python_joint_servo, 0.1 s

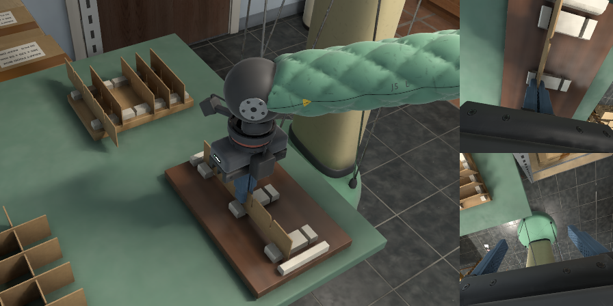R joints 61 42 -80 144 -110 101 -82, 420 -82 239, 0 0 -100, 0 -100 0, 110. L joints 20 77 -46 115 67 -73 -51, 555 517 62, 0 0 -100, -100 -5 0, 1. Torso joints 814. Camera 887 974 696, -39 -60 -70, -87 50 6
right.servo_j([1.073, 0.730, -1.393, 2.514, -1.926, 1.768, -1.427])
right.gripper.move(0.110)
left.servo_j([0.345, 1.344, -0.798, 2.010, 1.165, -1.272, -0.889])
left.gripper.move(0.001)
torso.move(0.814)

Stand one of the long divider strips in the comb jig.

right.servo_j([1.073, 0.729, -1.393, 2.514, -1.926, 1.768, -1.427])
left.servo_j([0.342, 1.339, -0.800, 2.004, 1.161, -1.268, -0.892])
left.gripper.move(0.000)
